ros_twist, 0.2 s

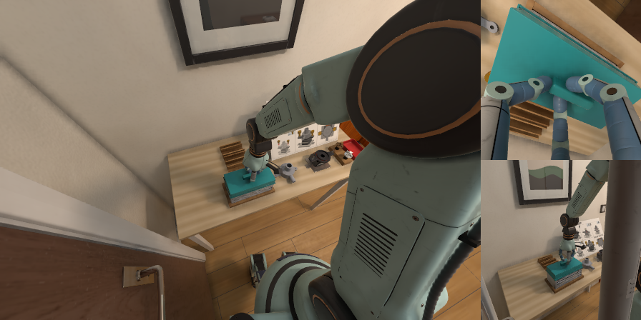R 364 139 948, -1 4 -100, -31 95 4, 16, tips 0 -20 145, 14 8 146, -11 5 146. Base. Camera 43 207 1523, 56 -3 -83, -5 -100 0

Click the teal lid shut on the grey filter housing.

twist: {linear: {x: 0.000, y: -0.002, z: -0.003}, angular: {x: 0.00, y: 0.00, z: 0.00}}
gripper: {position: 0.020}
thumb: {thumb_x: 0.000, thumb_y: -0.031, thumb_z: 0.008}
index: {index_x: 0.045, index_y: 0.023, index_z: 0.017}
middle: {middle_x: -0.044, middle_y: 0.025, middle_z: 0.019}
cmd_vel: {linear: {x: 0.000, y: 0.000}, angular: {z: 0.00}}
